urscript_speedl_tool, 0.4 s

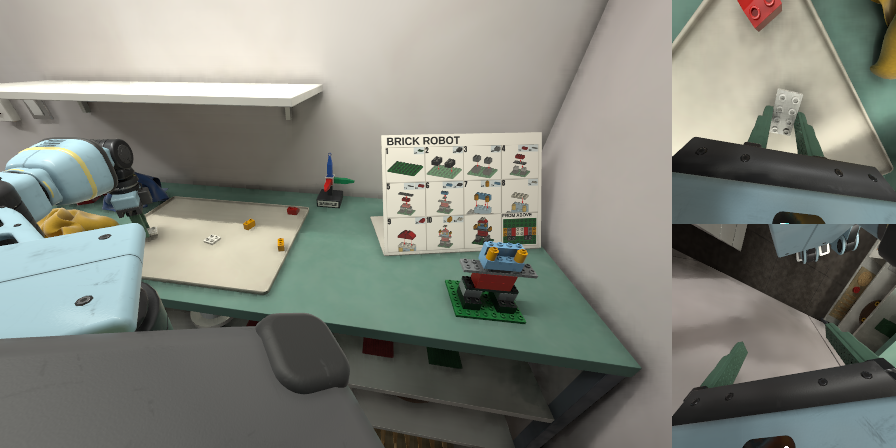R 271 101 -292, 0 100 0, -49 0 87, 110. L -524 394 575, -1 100 -1, -50 0 87, 31. Base. Head 60 33. Camera 427, 0 55 84, 100 0 0

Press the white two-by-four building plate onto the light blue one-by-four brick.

speedl(in_tool([0.000, 0.000, 0.000, 0.00, 0.00, 0.00]), a=5) # right
rq_move(0) # right
speedl(in_tool([-0.141, -0.140, -0.094, 0.00, 0.00, 0.09]), a=5) # left
rq_move(255) # left
set_base([0.000, 0.000, 0.000])
set_head([0.00, 0.00])
